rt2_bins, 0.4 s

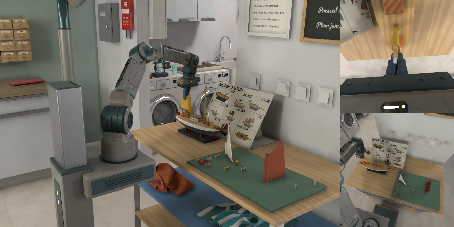R 632 308 198, 0 21 -98, -100 -2 0, 2. Camera -511 -1269 671, 53 80 -28, 83 -55 0

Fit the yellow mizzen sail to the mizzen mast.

0 128 128 129 128 128 128 215
